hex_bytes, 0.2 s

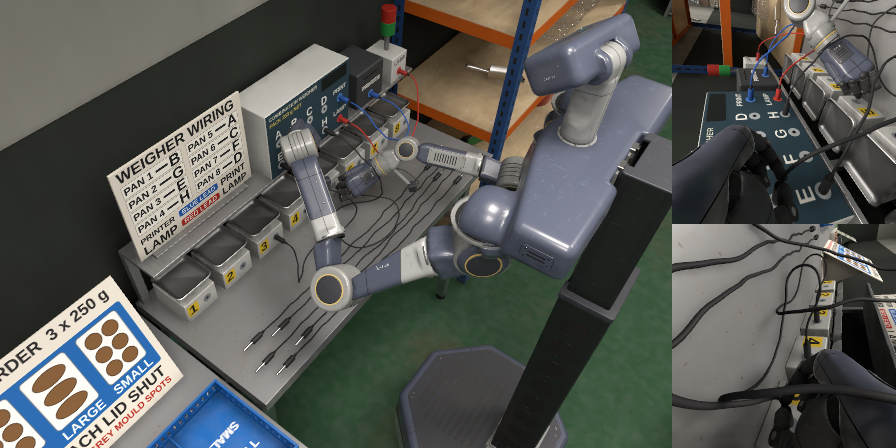R 14 1203 1237, -56 71 43, -61 0 -79, 0, tips 19 36 106, 19 56 108, 7 44 68, -10 40 60, -21 40 54. L -117 945 1116, -55 71 44, -62 0 -79, 0, tips 18 -37 105, 19 -55 107, 7 -44 66, -10 -41 59, -21 -40 54. Base. Camera 1236, 0 74 68, 100 1 0

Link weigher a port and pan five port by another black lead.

7CE80483580C80D80DFFF80080080080080080080080080080180D7F88008008007CC7FB82F800800800FFF8008008008008008008008008008008008008008008007FC800800
